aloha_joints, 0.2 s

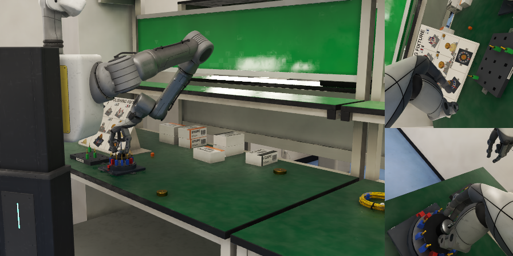R joints 100 48 -132 118 -36 0 121, 447 -39 90, -3 0 -100, 13 99 0, 40, tips 14 23 134, 26 79 135, 7 79 135, -11 43 71. L joints 64 90 -92 137 10 -39 48, 558 301 180, 44 26 -86, -64 76 -9, 10, tips 15 -32 134, 17 -70 135, 7 -47 80, -11 -44 71. Torso joints 675. Base. Camera -1227 -861 515, 94 28 -18, 28 -96 0
[1.109, 1.575, -1.603, 2.393, 0.180, -0.682, 0.830, 0.10, 0.015, -0.032, 0.134, 0.017, -0.070, 0.135, 0.007, -0.047, 0.080, -0.011, -0.044, 0.071, 1.748, 0.843, -2.296, 2.051, -0.622, -0.008, 2.109, 0.39, 0.014, 0.023, 0.134, 0.026, 0.079, 0.135, 0.007, 0.079, 0.135, -0.011, 0.043, 0.071, 0.675, 0.000, 0.000, 0.000]

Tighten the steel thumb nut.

[1.107, 1.577, -1.603, 2.392, 0.179, -0.679, 0.831, 0.10, 0.016, -0.032, 0.134, 0.016, -0.070, 0.135, 0.007, -0.047, 0.080, -0.011, -0.044, 0.071, 1.583, 0.860, -2.034, 1.860, -0.680, 0.501, 1.757, 0.39, 0.014, 0.023, 0.134, 0.025, 0.079, 0.135, 0.007, 0.079, 0.135, -0.011, 0.043, 0.071, 0.675, 0.000, 0.000, 0.000]
